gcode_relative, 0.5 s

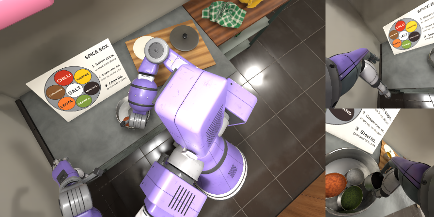R 365 -57 93, -15 -14 -98, 66 -75 1, 34, tips 16 12 124, 15 78 125, 6 46 63, -10 43 56. L 391 317 325, 0 0 -100, -100 0 0, 96, tips 15 12 123, 21 -106 124, 4 -106 125, -13 -107 122. Base. Camera 180 131 1060, 9 -24 -97, -84 -54 5

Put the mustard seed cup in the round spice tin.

T1 G91 G1 X-5.5 Y0.2 Z-4.9 A0.0 B0.0 C0.5 S19.3
